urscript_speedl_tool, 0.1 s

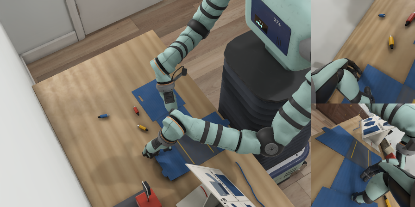R -16 1268 772, 0 100 0, 16 0 -99, 40, tips 13 12 105, 18 65 105, 3 65 105. L -67 1270 618, 16 99 4, 95 -17 27, 23, tips 13 -15 90, 13 -64 91, 5 -37 63. Base. Camera 2042, -5 84 55, 100 6 0

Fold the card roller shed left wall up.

speedl(in_tool([0.000, 0.000, 0.000, 0.00, 0.00, 0.00]), a=5) # right
rq_move(133) # right
set_thumb([0.000, 0.000, 0.000]) # right
set_index([0.000, 0.000, 0.000]) # right
set_middle([0.007, -0.002, -0.011]) # right
speedl(in_tool([0.001, 0.004, -0.035, 0.00, 0.00, 0.00]), a=5) # left
rq_move(230) # left
set_thumb([0.000, 0.000, 0.000]) # left
set_index([0.000, 0.000, 0.000]) # left
set_middle([0.000, 0.000, 0.000]) # left
set_base([0.000, 0.000, 0.00])
